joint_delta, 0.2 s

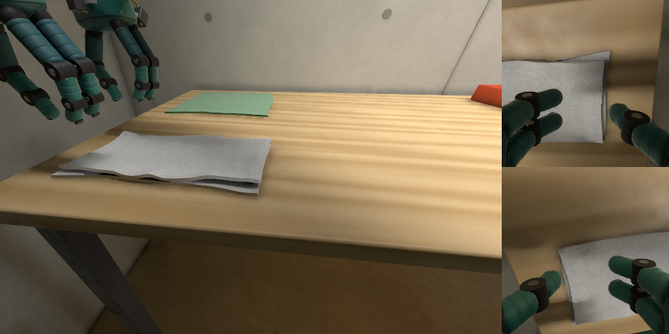R joints 117 18 -76 44 -83 95 -4, 579 50 88, -11 -1 -99, -56 -83 6, 39, tips 0 -29 145, 12 28 147, -12 28 146. L joints 100 58 -65 107 90 -88 -53, 491 110 87, 3 -9 -100, 56 82 -6, 39, tips 0 29 146, 12 -27 146, -12 -28 146. Torso joints 401. Base. Head -20 32. Camera 182 -31 149, 80 -29 -53, -34 -94 0

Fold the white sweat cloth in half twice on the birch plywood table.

R500498500496500499498501t500500500i500500500m500501500 L500500500498500500498501t500500500i500500500m500500500 B500487530
